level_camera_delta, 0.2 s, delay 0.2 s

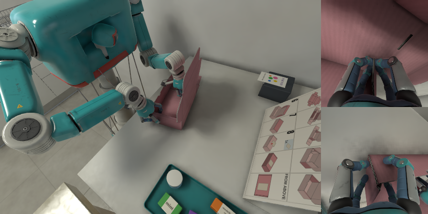R -90 568 426, 32 93 17, 81 -36 46, 40, tips 0 -24 120, 34 0 122, 0 30 121, -29 0 122. L 67 593 575, 22 97 -4, -70 19 69, 1, tips 0 7 119, 7 0 119, 0 -7 119, -10 0 120. Base. Camera 605, -8 76 64, 99 11 0

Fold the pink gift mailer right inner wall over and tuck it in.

R500502499499505504480t500502500i486500496m500489497r511500497 L499514501501500502499t500490494i480500487m500518488r520500487
